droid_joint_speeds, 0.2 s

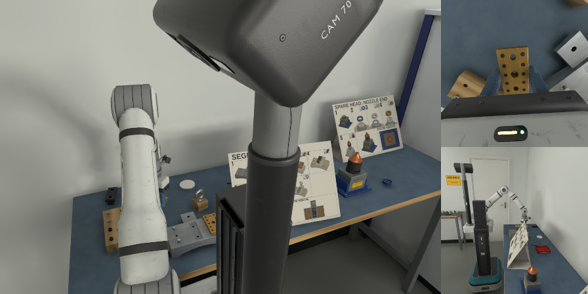R joints 102 43 97 0 39 34, -61 -556 81, 0 -1 -100, -68 73 -1, 50. Torso joints 588. Base. Camera 79 369 806, -36 -81 -47, -91 41 0

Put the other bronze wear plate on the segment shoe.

[0.05, -0.22, 0.28, -0.02, -0.08, -0.50, 0.64, 0.000, 0.000, 0.000, 0.00]
